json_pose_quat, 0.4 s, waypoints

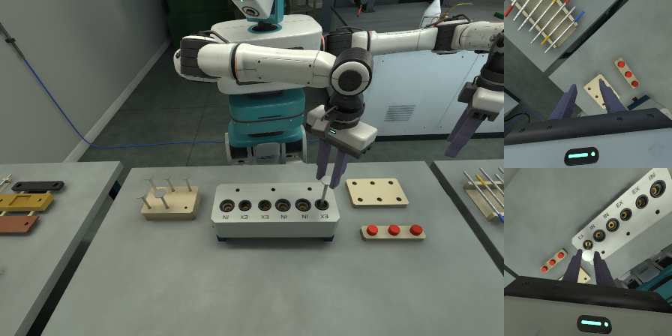R 483 94 227, 0 0 -100, -82 -57 0, 29. L 418 445 228, 0 0 -100, 78 -63 0, 55. Base. Camera 858 -93 664, -71 1 -71, 9 99 -7
{"right": {"position": [0.483, 0.094, 0.227], "rotation": [0.001, -0.887, 0.461, -0.002], "gripper": 0.029}, "left": {"position": [0.418, 0.445, 0.228], "rotation": [0.001, -0.903, -0.431, 0.000], "gripper": 0.055}, "base": [0.000, 0.000, 0.000]}

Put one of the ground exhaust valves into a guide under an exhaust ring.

{"right": {"position": [0.483, 0.094, 0.188], "rotation": [0.002, -0.887, 0.462, -0.002], "gripper": 0.019}, "left": {"position": [0.417, 0.445, 0.228], "rotation": [0.001, -0.902, -0.431, 0.000]}}
